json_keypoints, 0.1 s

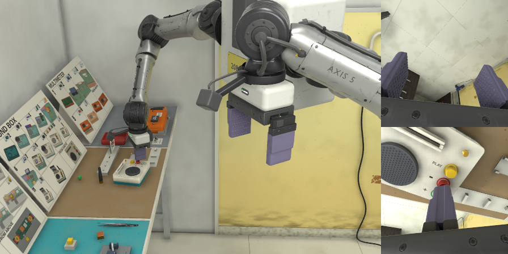R 264 -419 64, 0 0 -100, -5 -100 0, 0. L 367 441 531, 0 0 -100, 0 -100 0, 94. Base. Camera 737 947 847, -40 -81 -42, -89 46 -2
{"right": {"points": [263.8, -418.7, 183.9, 264.3, -408.6, 63.9, 263.3, -428.6, 63.9]}, "left": {"points": [367.4, 440.9, 651.4, 367.4, 383.9, 531.4, 367.3, 497.9, 531.4]}, "base": [0.0, 0.0, 0.000]}

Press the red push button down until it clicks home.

{"right": {"points": [263.1, -419.5, 179.1, 263.8, -409.5, 59.1, 262.8, -429.5, 59.1]}}
